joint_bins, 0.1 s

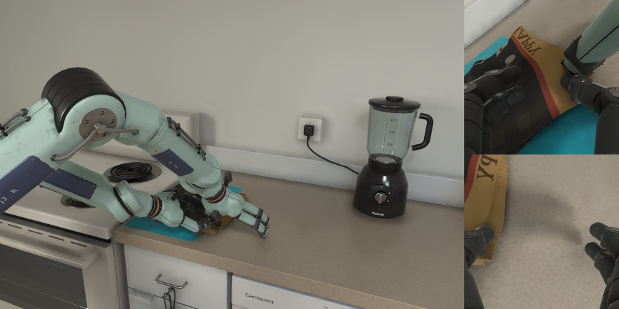R joints 28 36 6 90 -59 15 106, 750 -530 33, 60 -15 -78, -7 -99 13, 129, tips 0 -76 176, 15 75 178, -15 75 178. L joints -48 84 -4 53 88 -32 1, 752 -400 36, 82 -33 -47, -51 -79 -35, 50, tips 0 37 177, 15 -35 178, -15 -36 178. Torso joints 487. Camera -139 -862 569, 88 35 -32, 38 -93 1

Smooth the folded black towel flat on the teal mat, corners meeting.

128 128 128 128 128 128 128 216 128 128 128 128 128 128 128 128 128 128 125 128 130 129 128 127 84 128 128 128 128 128 128 128 128 128 128
